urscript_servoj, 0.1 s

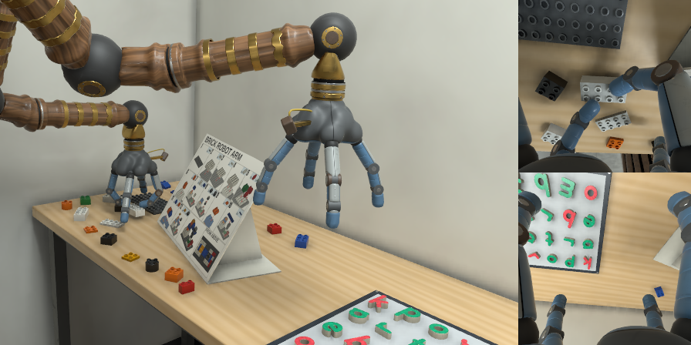R joints -73 50 77 95 -50 -103 -103, 630 26 269, 0 0 -100, 0 100 0, 195, tips 0 -110 179, 109 0 179, 0 109 179, -109 0 179. L joints -27 -33 67 101 30 -86 139, 209 649 32, 1 0 -100, 100 -7 1, 25, tips 0 22 163, 140 0 162, 0 -23 163, -138 0 164. Torso joints 583. Base. Camera 429 -851 540, 10 96 -25, 99 -9 5
servoj([-1.2704, 0.8800, 1.3450, 1.6611, -0.8762, -1.7977, -1.7961]) # right
rq_move(0) # right
set_thumb([0.000, -0.110, 0.179]) # right
set_index([0.109, 0.000, 0.179]) # right
set_middle([0.000, 0.109, 0.179]) # right
set_ring([-0.109, 0.000, 0.179]) # right
servoj([-0.4748, -0.5742, 1.1648, 1.7541, 0.5274, -1.5072, 2.4195]) # left
rq_move(222) # left
set_thumb([0.000, 0.022, 0.163]) # left
set_index([0.140, 0.000, 0.162]) # left
set_middle([0.000, -0.023, 0.163]) # left
set_ring([-0.138, 0.000, 0.164]) # left
set_torso([0.583])
set_base([0.000, 0.000, 0.0000])

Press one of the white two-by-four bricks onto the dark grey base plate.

servoj([-1.2696, 0.8798, 1.3452, 1.6580, -0.8759, -1.7958, -1.7946]) # right
servoj([-0.5652, -0.5636, 1.2585, 1.7399, 0.5378, -1.5475, 2.4104]) # left
rq_move(242) # left
set_thumb([0.000, 0.021, 0.162]) # left
set_index([0.135, 0.000, 0.166]) # left
set_middle([0.000, -0.020, 0.162]) # left
set_ring([-0.135, 0.000, 0.166]) # left
set_base([0.000, 0.000, -0.0003])
